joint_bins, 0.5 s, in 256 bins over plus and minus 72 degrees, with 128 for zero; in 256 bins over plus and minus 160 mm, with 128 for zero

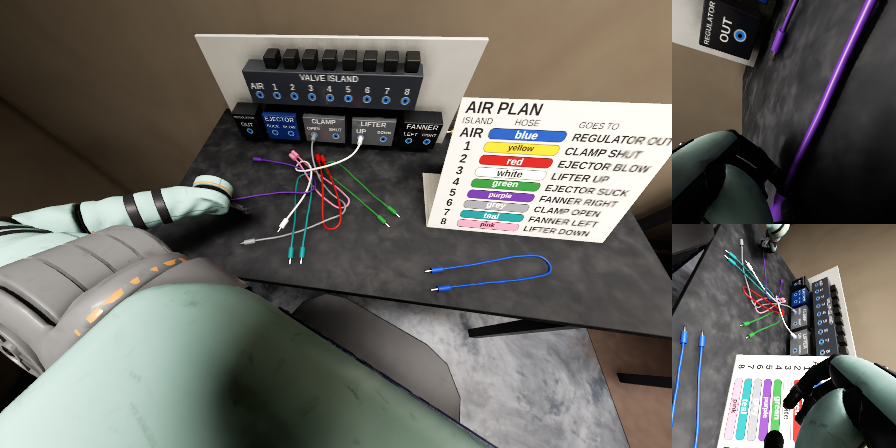R joints 17 143 -15 131 -12 35 78, 362 -270 292, 33 -9 -94, 25 97 0, 13, tips 14 22 90, 14 58 91, 5 36 62. L joints -30 73 0 126 42 -98 102, 244 546 1, -25 36 -90, -75 -66 -6, 3, tips 15 -28 89, 15 -48 92, 5 -37 53. Torso joints 277. Base. Head 30 56. Camera 97 36 538, 41 28 -87, 50 -87 -4

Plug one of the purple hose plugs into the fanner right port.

128 128 128 128 128 128 128 41 128 128 128 128 128 128 128 128 128 128 128 128 128 128 128 128 22 127 136 131 127 121 131 128 128 128 128 128 128 128 128 128
